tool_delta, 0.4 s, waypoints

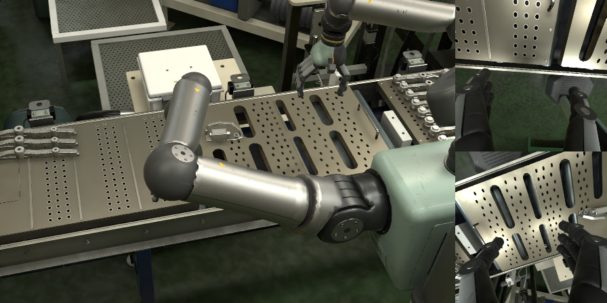R 284 1042 1300, -8 99 -9, -100 -8 -1, 93, tips 0 -57 145, 23 54 147, 0 54 147, -23 54 147. L -71 1126 1017, 0 100 0, 97 0 25, 126, tips 0 76 145, 23 -74 147, 0 -74 147, -23 -74 147. Camera 1347, 2 70 71, 100 -3 0

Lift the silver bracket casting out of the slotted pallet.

R499559523482514545494t500505499i500497500m500497500r500497500 L500500501
